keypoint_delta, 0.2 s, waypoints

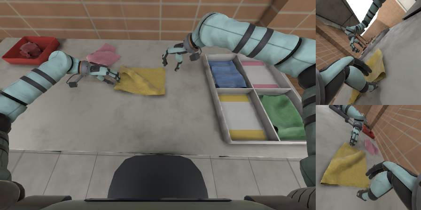R 59 347 378, -9 99 -7, -82 -4 57, 44, tips 12 11 104, 18 67 105, 3 68 105. L -218 424 353, 43 90 4, -90 43 -8, 28, tips 13 -20 104, 17 -60 105, 3 -60 105. Base. Head 0 49. Camera 449, 0 89 46, 100 0 0

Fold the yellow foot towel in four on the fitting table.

R500500500504500497497500503t500500500m500500500 L500503490497502499505498500t500501500i500499500m500501500 B500501500
